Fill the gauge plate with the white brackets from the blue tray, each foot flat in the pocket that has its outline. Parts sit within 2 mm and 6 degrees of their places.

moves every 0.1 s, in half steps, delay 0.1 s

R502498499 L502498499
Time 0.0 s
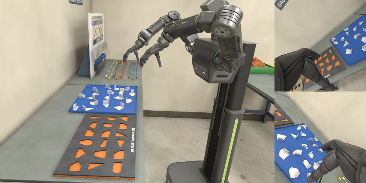C521 R492579609500600500401500484080t513490603i518589604m503590605r489590602l476588586e566507662 L520562515500600499599500516081t513510603i518411604m503410605r489410602l476412586e586504456

hold
Ri501500500r500491501l500498501
Rm501500500r500464495l502480506
Ri502500500m502500500r502446473l505455497
Rr502455456l506448474
Rl504465460
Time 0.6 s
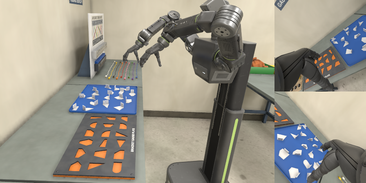C521 R492579609500600500401500484080t513490603i519589604m505590605r490544589l479556590e566507662 L520562515500600499599500516081t513510603i518411604m503410605r489410602l476412586e586504456

Rr501496480
Rl500499487
Ri500499500r500501495l500501495
R498510505t500506501i500491501m500494500
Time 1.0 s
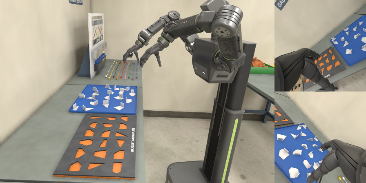C521 R492579609500600500401500484080t513489603i520589604m505590605r492533559l482532553e566507662 L520562515500600499599500516081t513510603i518411604m503410605r489410602l476412586e586504456

R489524511t500511501i500486501m500488500
R488528513t500511501i500486501m500488500
R491522510t500512500i500488500m500488500
Rt500512500i500489500m500488500
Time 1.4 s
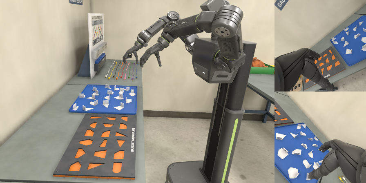C521 R490582611500600500401500484063t513500605i520574606m505578605r492534555l482533550e564509662 L520562515500600499599500516081t513510603i518411604m503410605r489410602l476412586e586504456

Rt500513500i500489500m500488500
Rt500513500i500488500m500488500
R504498499t500511500i500492500m500488500 L504500499
Rt500510500i500494500m500495500
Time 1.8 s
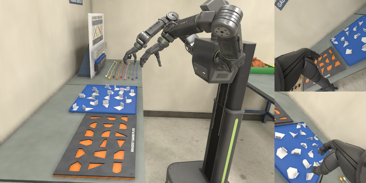C521 R490583611500600500401500484038t513513605i520562606m505566605r492534555l482533550e564509662 L520562515500600499599500516081t513510603i518411604m503410605r489410602l476412586e586504456

Rt500503500i500497500m500495500
R504498499t500503500i500498500m500497500
R506496498t500502499i500497499m500497499
Rt500507499i500495499m500496499r500500499l500500499
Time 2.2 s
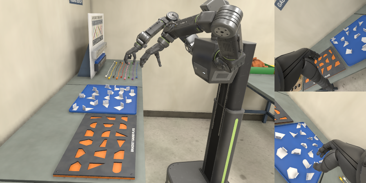C521 R490583611500600500401500484023t513521605i520556606m505557605r492534555l482533550e564509662 L520562515500600499599500516081t513510603i518411604m503410605r489410602l476412586e586505456

Rt500501500i500499500m500499500r500499500l501500500
Rt500505499i500498499m500497499r500500499l501500499
Rt500498501i500503501m500501501r500500501l500500501
Ri500502500
hold
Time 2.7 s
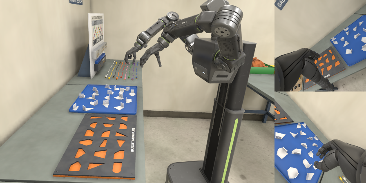C521 R490582611500600500401500484018t513524604i520555605m505555605r492534555l482533550e564509662 L520562515500600499599500516081t513510603i518411604m503410605r489410602l476412586e586505456

R499496509t500499500i500501500
R496492529501504502500
R491484561503508503500
R489478596503514503500e539512535
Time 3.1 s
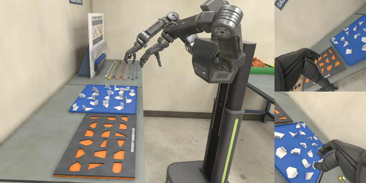C521 R489582615500600500401500486020t513523605i520556605m505556606r492534556l482533550e566510664 L520562515500600499599500516081t513510603i518411604m503410605r489410602l476412586e586505456

R491476629505516502500e551520545
R499480656503518501500e564532555
R509492676501518497500e572550565
R522512682495516493500e573572569
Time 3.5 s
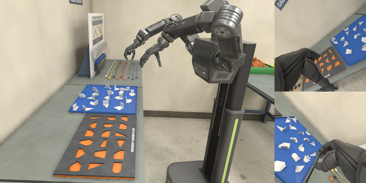C521 R488578637499600502400499495020t513523605i520556605m505556606r492534556l482533550e576514673 L520562515500600499599500516081t513510603i518411604m503410605r489410602l476412586e586505456

R533538673489510489500e568592566
R539568650484500485500e557612560
R541596613478488483500e540628549
R534620566475472484500e515640535
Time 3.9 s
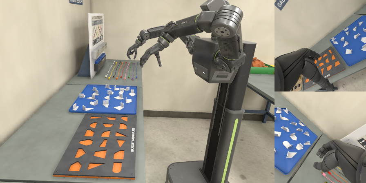C521 R493587663506600493400505497020t513523605i520556605m505556606r492534556l482533550e587531684 L520562515500600499599500516081t513510603i518411604m503410605r489410602l476412586e586505456

R522632517474458486500e491642521
R506632470473444491500e465642505
R490622433477434496500e442628488
R475604405481426501500e423608471
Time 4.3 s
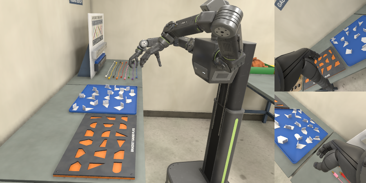C521 R496608663516597481405510470020t513523605i520556605m505556606r492534556l482533550e584553685 L520562515500600499599500516081t513510603i518411604m503410605r489410602l476412586e586504456

R461580386488420509500e405582459
R453554377493416515500e395554450
R449530376499416520500e395530443
R447508383502420523500e398508440
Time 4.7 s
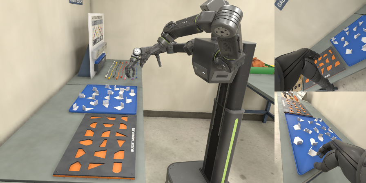C521 R489619645519597483427502431020t513523605i520556605m505556606r492534556l482533550e568564678 L520562515500600499599500516081t513510603i518411604m503410605r489410602l476412586e586505456

R448490396507424525500e402490439
R450476412510430526500e411476440
R453466428512438525500e423466444
R459462443511448524500e439464451
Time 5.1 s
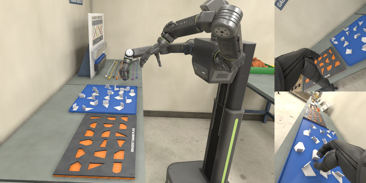C521 R480617630511599493460498408020t513523605i520556605m505556606r492534556l482533550e554562669 L520562515500600499599500516081t513510603i518411604m503410605r489410602l476412586e586504456

R467464457510458522500e450464459
R476468471509468518500e467470470
R485476482507478512500e474478478
hold
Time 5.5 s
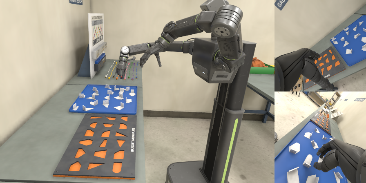C521 R475612624501600499480499402020t513523605i520556605m505556606r492534556l482533550e548556664 L520562515500600499599500516081t513510603i518411604m503410605r489410602l476412586e586504456

hold
R501496497
hold
hold
R502518499
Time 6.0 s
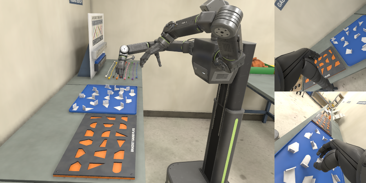C521 R474612624500600500482500402020t513523605i520556605m505556606r492534556l482533550e547556663 L520562515500600499599500516081t513510603i518411604m503410605r489410602l476412586e586505456

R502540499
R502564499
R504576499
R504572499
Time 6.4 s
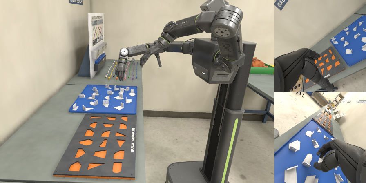C521 R474620624500600500482500402020t513523605i520556605m505556606r492534556l482533550e546560662 L520562515500600499599500516081t513510603i518411604m503410605r489410602l476412586e586505456

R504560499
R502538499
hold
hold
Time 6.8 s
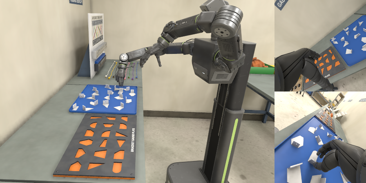C521 R474628624500600500482500402020t513523605i520556605m505556606r492534556l482533550e545563660 L520562515500600499599500516081t513510603i518411604m503410605r489410602l476412586e586505456

hold
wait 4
R497486497
R489474493500498500500
R471476485500492500500
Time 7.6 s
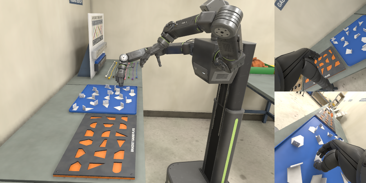C521 R474628624500600500482500402020t513523605i520556605m505556606r492534556l482533550e545563660 L520562515500600499599500516081t513510603i518411604m503410605r489410602l476412586e586505456

R460488479502486499500
R463506482
R477520485
R491520493501496502500
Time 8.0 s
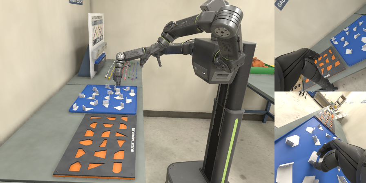C521 R468626622500600500487500401020t513523605i520556605m505556606r492534556l482533550e540564653 L520562515500600499599500516081t513510603i518411604m503410605r489410602l476412586e586505456

hold
hold
hold
hold
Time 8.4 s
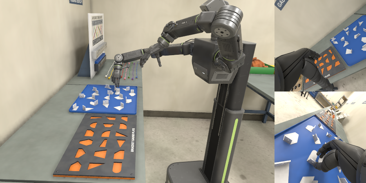C521 R467628621500600500489500401020t513523605i520556605m505556606r492534556l482533550e538566649 L520562515500600499599500516081t513510603i518411604m503410605r489410602l476412586e586505456

hold
R504498499
hold
hold
hold
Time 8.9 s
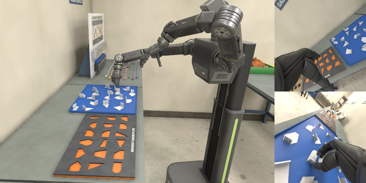C521 R467628621500600500489500401020t513523605i520556605m505556606r492534556l482533550e538566649 L520562515500600499599500516081t513510603i518411604m503410605r489410602l476412586e586505456

R503510501500502500500t500503500i500497500m500496500
R503522501t500505500i500495500m500494500
R504530500t500505500i500495500e490512480
R504532499t500505500i500495500m500494500e492514478
R504526499t500505500i500495500m500494500
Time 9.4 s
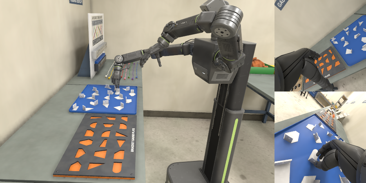C521 R467632621500600500488500401011t513527605i520551605m505550606r492534556l482533550e538567648 L520562515500600499599500516081t513510603i518411604m503410605r489410602l476412586e586504456

R504520499500500500500t500504500i500495500m500494500
Rt500505500i500495500m500494499
R504504499t500505500i500494500
Rt500503499i500499499m500498499
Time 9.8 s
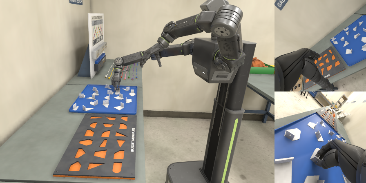C521 R467635621500600500488500401001t513531605i520546606m505545606r492534556l482533550e537569646 L520562515500600499599500516081t513510603i518411604m503410605r489410602l476412586e586504456

Rt501507497i499497498m500496498r500500498l501500499
Rt501512494i498496497m499494496l501500498
R502496499t502514495m499493497r500500497
R502480499t501513495i499495498m499493497l501500498
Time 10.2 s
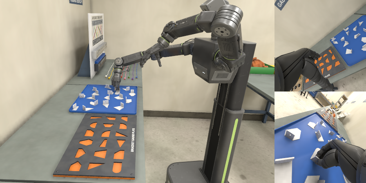C521 R467635621500600500488500401000t513533604i519545605m505544605r492534554l482533549e537569646 L520562515500600499599500516081t513510603i518411604m503410605r489410602l476412586e586504456

R504460499r500500498l501500498
R504430499r500500498
R504412499r500500498l500500498
R504426499
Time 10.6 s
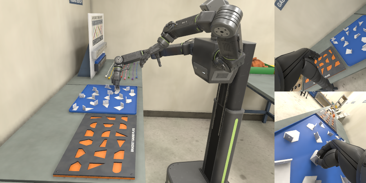C521 R467629621500600500488500401000t513533604i520545605m505544606r492534552l483533547e538565650 L520562515500600499599500516081t513510603i518411604m503410605r489410602l476412586e586504456

R504454499r500500498l500500498
hold
hold
Rm500493496r500501498l500501498
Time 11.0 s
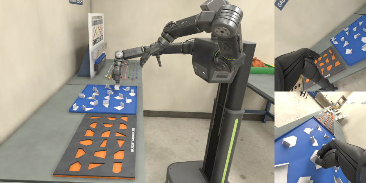C521 R467622621500600500488500401000t513533604i520545605m505544606r492533550l482533545e539562652 L520562515500600499599500516081t513510603i518411604m503410605r489410602l476412586e586504456

hold
B500500502
B501498507
Rr500501499l500501499 B502496515
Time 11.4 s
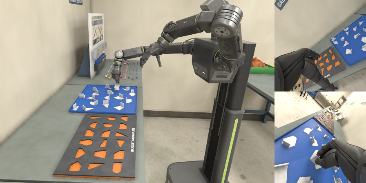C521 R467621620500600500489500401000t513533604i520545605m506543605r492534548l482534543e538562651 L520562514500600499599500516081t513510603i518411604m503410605r489410602l476412586e587504456

B504493524
B505491533
B506489540
Rr499501499 B507488547
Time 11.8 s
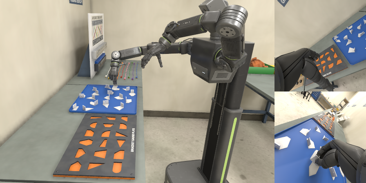C521 R460622610500600500497500400000t513533604i520545605m506543605r492535547l482535542e528562645 L522562509500600499597500524081t513510603i518411604m503410605r489410602l476412586e594504456

B509486554
B510485561
B511483567
B512482571
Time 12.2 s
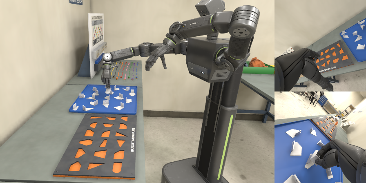C521 R450622587500600500513500401000t513533604i520545605m506543605r491536547l482535542e509562632 L528562497500600499592500540081t513510603i518411604m503410605r489410602l476412586e608504457

B512481575
B513480579
B513479582
B514478583
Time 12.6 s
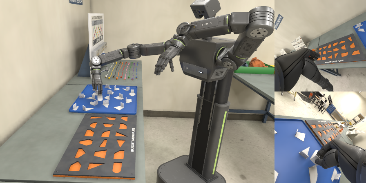C521 R442621553500600500535500406000t513533604i520545605m506543605r491536547l482535542e489562609 L538562483501600499580500560081t513510603i518411604m503410605r489410602l476412586e626504462

R503498501 B514478584
B514479584
B514479584
B513479582
